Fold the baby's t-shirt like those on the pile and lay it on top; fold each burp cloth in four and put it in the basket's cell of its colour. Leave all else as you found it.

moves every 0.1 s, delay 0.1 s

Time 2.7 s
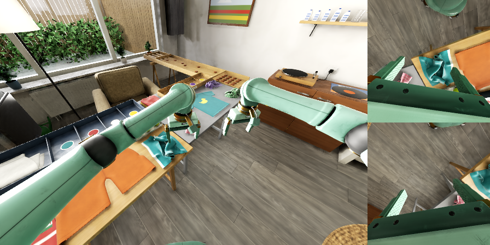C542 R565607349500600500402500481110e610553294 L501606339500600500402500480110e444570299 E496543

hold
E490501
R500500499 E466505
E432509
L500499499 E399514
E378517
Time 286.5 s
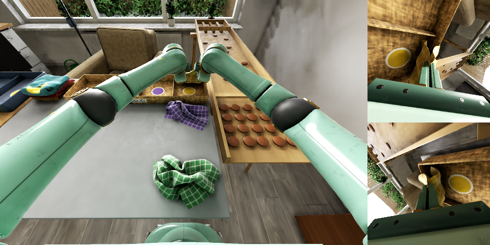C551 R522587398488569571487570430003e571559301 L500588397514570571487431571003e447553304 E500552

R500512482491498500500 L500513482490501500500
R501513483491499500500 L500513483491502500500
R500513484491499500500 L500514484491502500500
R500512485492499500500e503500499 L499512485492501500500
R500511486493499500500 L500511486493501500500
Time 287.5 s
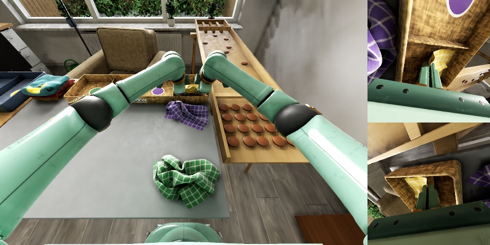C552 R522600383485586548491547412003e574562300 L500601382516586548491453588003e443557303 E500552

R500502497498500500500
hold
L499499499
hold
hold
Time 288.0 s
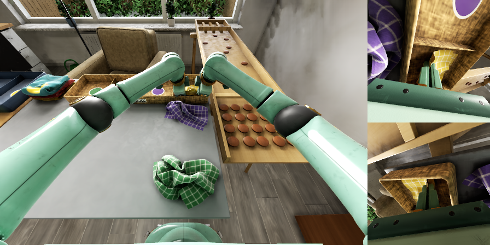C552 R522602382484588545491544411003e574562300 L500602380517588545491456589003e444558303 E500552

hold
R500502498 L500502498
R500504497500500500514 L500504497500500500514
R500502499500500500508 L500502499500500500508
R500498502500500500508 L500498502500500500504
R500496503 L500496503
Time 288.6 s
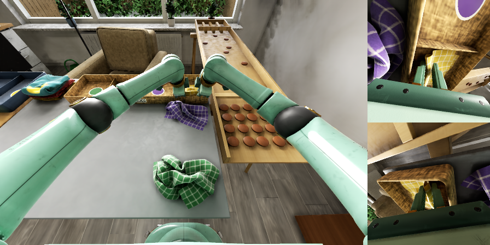C552 R522603381485588545491544411014e574563299 L500603380517588545491456589011e443559302 E500552

R501496502 L500496502
R501495496 L500495496
R500492489 L500492489
R500488485 L499488485
R499484485 L500484485
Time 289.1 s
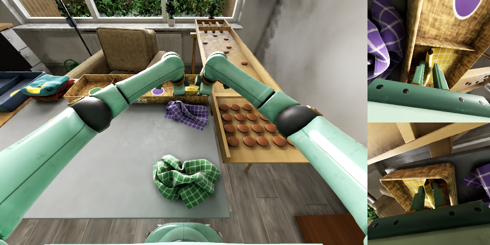C552 R522601381485588545491545411020e576563299 L500601379517588545491456589020e442558303 E500552

R500479486 L500480486
R500476486500500500505 L500476486499500500504
R501478486498501500500 L496478488498499500500
R502481487497503500508 L493481489497497500509
R504480486495504499500 L488480488495495501500
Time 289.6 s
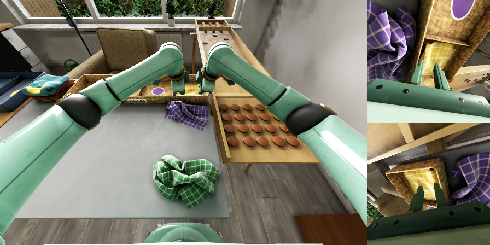C551 R522591373485588545491544411025e581560299 L500591372517588545491456589024e436556303 E500552

R505477483494505499508 L485475486494494501508
R506473481493506499500 L483472485493494501500e488479503
R506473481493506500504 L483473485493494501503
R505478485494505500500 L487478488494495501500
R504484489496504499500 L491484492496496500500
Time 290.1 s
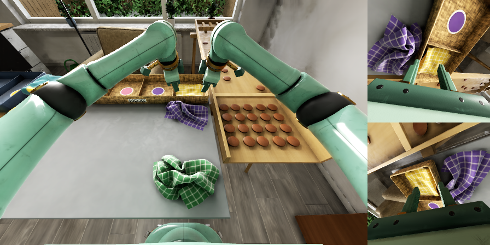C551 R525579365489592538483535408044e584552300 L492579365511592537482465592043e430547304 E500552

R501492494 L496492495
L498497498
hold
hold
R500500489497501500503 L496501495498498500500
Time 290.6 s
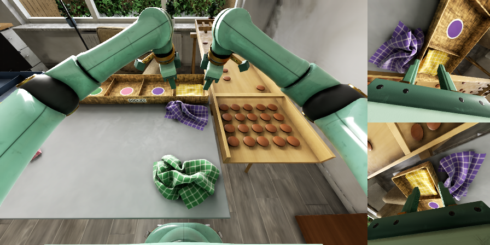C552 R526575362491593535480532408044e584548301 L490575363510593534479468592043e428544304 E500552

R500501478495503499495 L491504490495495501500
R499504467492505499500 L486507484492492501500
R498507461490506498497 L484509480491491501503
R497512459488507498500 L482510479490490501500
R497516460487507497496 L482511479489490501495
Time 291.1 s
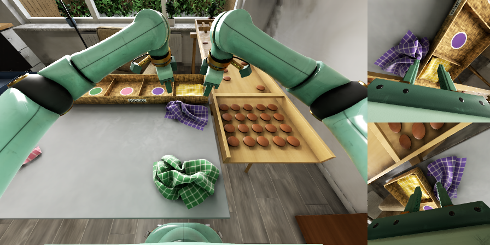C552 R525577350494596526474523406036e587545300 L485578358506596526470477593046e425544304 E500552

R496520466486507497500 L482510480489489501500
R495523471487507498500 L482510479490489501500
R493528478492507498500 L482510479490490501500
R492532483497507498500 L483510480490490500500
R493528489499506498500 L486507483491492500500
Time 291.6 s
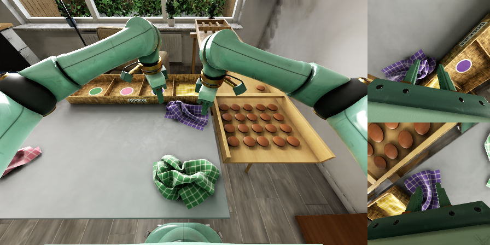C552 R523588334500600506463506407032e587545300 L476583347501600509453492588041e417542302 E500552

R495520495 L490504487494494501503
R497511498 L495502493497497501500
R499503499500501500500 L499501497499499500496
hold
L500499500
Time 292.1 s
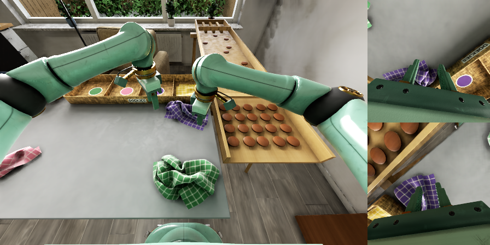C552 R520597331503600505458506410032e585550300 L471586342500600500446500584040e413542300 E500552

hold
hold
hold
R499502496500500500504
R498505493500501500503
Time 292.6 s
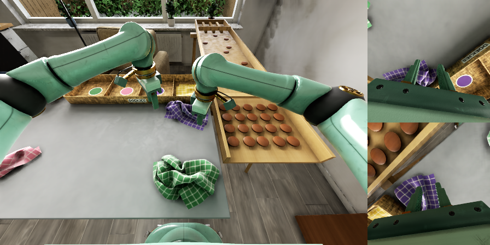C552 R520597331503600505457506410033e585549300 L471586342500600500445500584040e413542300 E500552

R497509491
R496512491499502500500
R497515494
R499516498
R500514499e500514496
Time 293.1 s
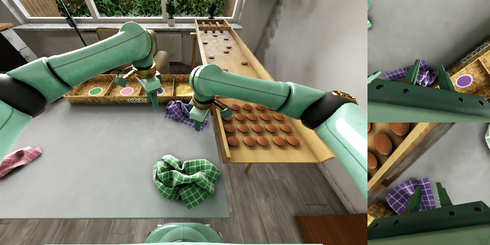C552 R519603328503600504455505411035e585552300 L471586342500600500445500584040e413542300 E500552

R500509499
R501504502
R503501505
R504500506
R503501506
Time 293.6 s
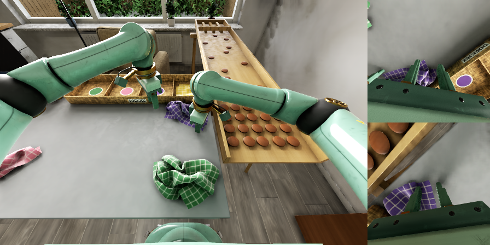C552 R520607329503600504455505411035e584557299 L471586342500600500445500584040e413542300 E500552

R502502504
R500503501500500501500
R500503499
R500503499500500500494
R501502500
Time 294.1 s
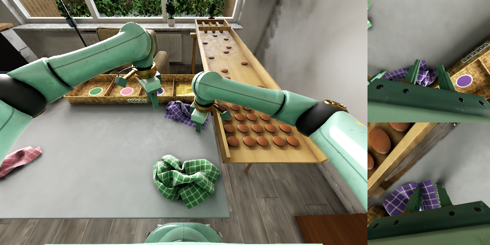C551 R520609331502600504455504411031e585558299 L471586342500600500446500584040e413542301 E500552

R501502501500500500494
hold
R501502501501500500490
hold
R501502500500500500497
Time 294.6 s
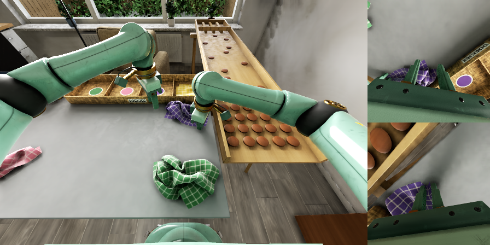C551 R520609331502600505455505411013e585558299 L471586342500600500445500584040e413542301 E500552

R501502501
R501502500500500499496
R501502500
R501502500500500500495
hold
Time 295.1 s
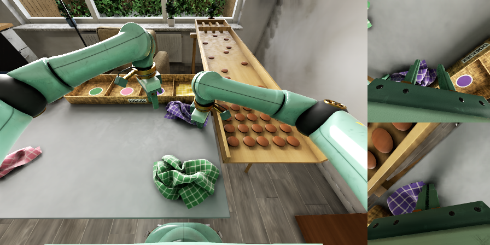C551 R521608332503600505455506411002e584558299 L471586342500600500445500584040e413542301 E500552

R501502500
hold
hold
R501501500
R501500500
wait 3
R500494500
R501486500499499500500
R501478500498498501500
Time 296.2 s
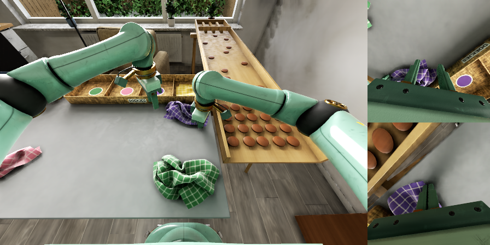C552 R521608332503600505455506411002e585557299 L471586342500600500445500584040e413542301 E500552

R502474501497498501500
R502471503497498501500
R502471504498497501500
R502472506501495501500
R503472508504493500500
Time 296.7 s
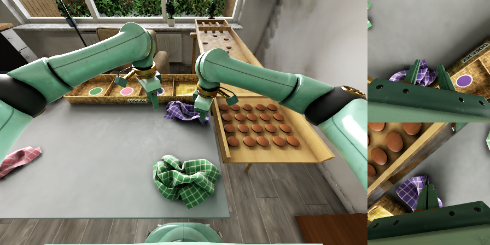C552 R522595333501600501459501409002e586548300 L471586342500600500445500584040e413542300 E500552

R503472510505492499500
R503473512506492499500e499490501
R503475513506492499500
R503476514506493500500
R503481513505494500500
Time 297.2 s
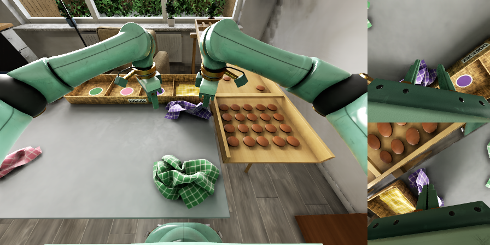C552 R523581339501600510472509405002e586542301 L471586342500600500445500584040e413542301 E500552

R502487509504496500500
R501493504502498499500
hold
hold
hold
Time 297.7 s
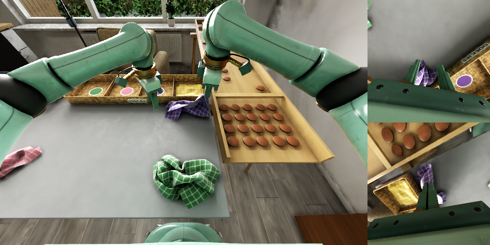C552 R524575343500599515478515404002e585539301 L471586342500600500445500584040e413542301 E500552

hold
L500500499500499500500
L501502499499496500500
L503504500499492500500
L506507500500488499500
L508509500500485499503
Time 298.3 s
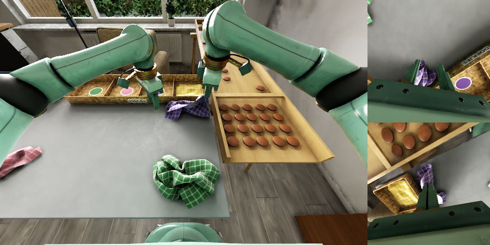C552 R524575343500599515478515404002e585539301 L472587342500600499439501579040e414542301 E500552

L508510500500484499500
L508509500500483499496
L508510500499483499500
L509510500499483499500
L509510500500483499500
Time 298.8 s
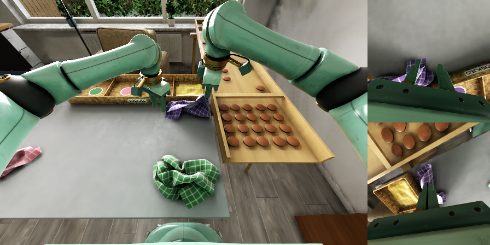C551 R524575343500599515478515404002e585539301 L477593343502600499418503558039e417543302 E500552

L508509500500483500500
L508509500500483499500
L508509501500484499503
L506507500500488499500
L504504499500491499495
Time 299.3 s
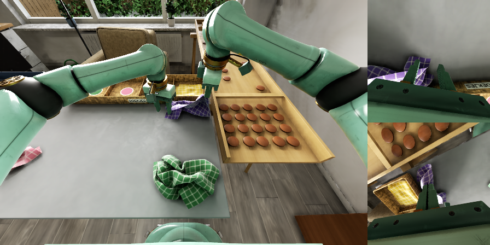C552 R524575343500599515478515404002e585539301 L481598343504600499405504531042e420544302 E500552

L502502499
hold
L500500500500500500500
L500499500
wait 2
L501503500
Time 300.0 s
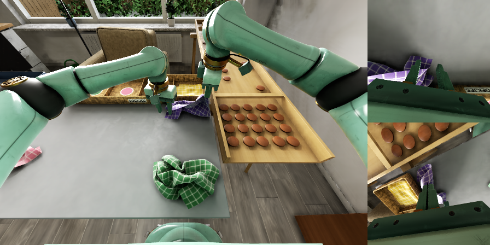C552 R524575343500599515478515404002e585539301 L482599344504600499403504525037e420545302 E500552

L502507501
L503511502
L504513502
L503511501
L502508501
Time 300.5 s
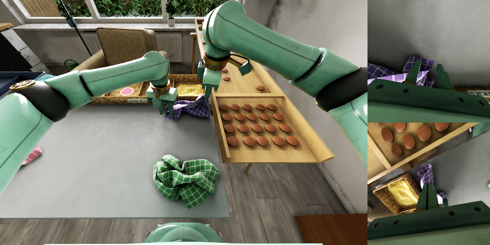C552 R524575343500599515478515404002e585539301 L483603344504600499403504525037e422547303 E500552

L501507501
L500507502
L500507503500500501500
L500507502500500501494
hold
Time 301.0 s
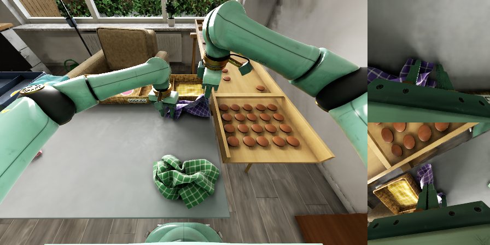C552 R524575343500599515478515404002e585539301 L484608346504600499403504525037e424550303 E500552

L501503499500500499493
hold
L501502499500500500490
L501503499500500500490
L501503499500500500496
